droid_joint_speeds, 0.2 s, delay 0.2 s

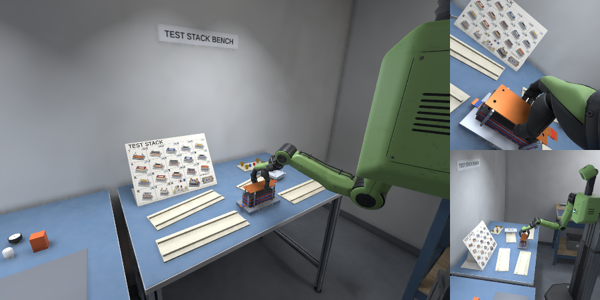R joints 2 15 107 -70 21, 509 -270 104, 7 -5 -100, 95 -29 8, 53, tips 16 13 124, 24 81 125, 6 81 126, -10 43 56. Torso joints 829. Base. Camera 91 475 559, 61 -72 -32, -76 -65 1

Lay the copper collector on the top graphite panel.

[-0.10, 0.02, -0.01, 0.22, 0.11, 0.61, 0.000, 0.000, 0.000, 0.000, 0.000, 0.000, 0.000, 0.000, 0.000, 0.000, 0.000, 0.000, 0.000, 0.000, 0.000, 0.00]
